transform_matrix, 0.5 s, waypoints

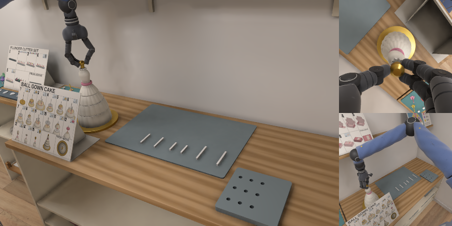R 800 10 332, 1 1 -100, -68 74 0, 17, tips 0 -20 174, 15 21 177, -15 18 176. Base. Camera -150 -1113 788, 72 49 -49, 52 -85 -10
matrix: -0.736 -0.677 0.011 0.800 -0.677 0.736 0.007 0.010 -0.013 -0.003 -1.000 0.332; gripper: 0.017; thumb: 0.000 -0.020 0.174; index: 0.015 0.021 0.177; middle: -0.015 0.018 0.176
base: 0.000 0.000 0.000

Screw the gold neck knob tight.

matrix: -0.973 0.232 0.010 0.794 0.232 0.973 0.004 0.007 -0.009 0.006 -1.000 0.333; gripper: 0.003; thumb: 0.000 0.004 0.163; index: 0.015 -0.001 0.169; middle: -0.015 0.001 0.170
base: 0.000 0.000 -0.001
